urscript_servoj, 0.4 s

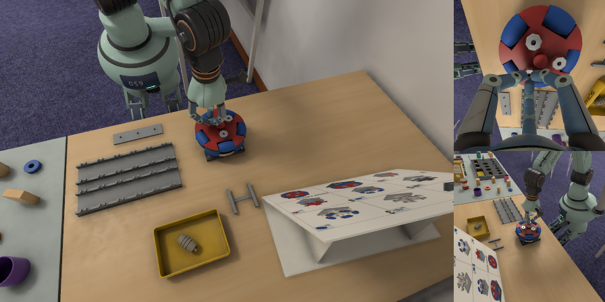R joints -30 21 99 -6 52 51, 413 245 102, -1 0 -100, 96 -29 -1, 7, tips 0 -13 145, 10 5 145, -10 6 145. Torso joints 212. Base. Camera 791 215 572, -49 11 -86, 17 98 3
servoj([-0.5246, 0.3678, 1.7247, -0.1085, 0.9020, 0.8842])
rq_move(242)
set_thumb([0.000, -0.013, 0.145])
set_index([0.010, 0.005, 0.145])
set_middle([-0.010, 0.006, 0.145])
set_torso([0.212])
set_base([0.000, 0.000, 0.0000])

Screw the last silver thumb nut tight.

servoj([-0.5243, 0.3710, 1.7188, -0.1068, 0.9106, -0.0953])
rq_move(229)
set_thumb([0.000, -0.015, 0.147])
set_index([0.013, 0.007, 0.146])
set_middle([-0.013, 0.008, 0.146])
